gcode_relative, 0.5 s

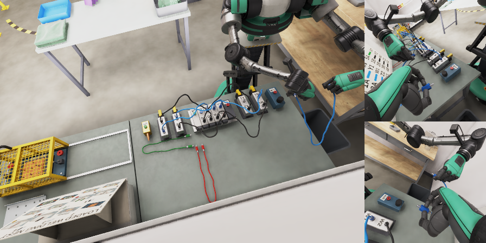R 543 -9 263, -16 -2 -99, -10 100 0, 2, tips 18 34 106, 19 58 108, 6 45 62, -10 43 55, -22 42 50. L 530 161 264, -17 1 -99, 1 100 0, 3, tips 18 -34 106, 19 -58 108, 7 -45 63, -10 -43 56, -22 -42 51. Base. Camera 990 -513 992, -46 -4 -89, 8 99 -9

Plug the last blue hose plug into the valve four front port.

T1 G91 G1 X0.8 Y0.1 Z45.5 A0.0 B0.0 C0.0 S0.0
T2 G91 G1 X0.3 Y0.0 Z46.1 A0.0 B0.0 C0.0 S0.5
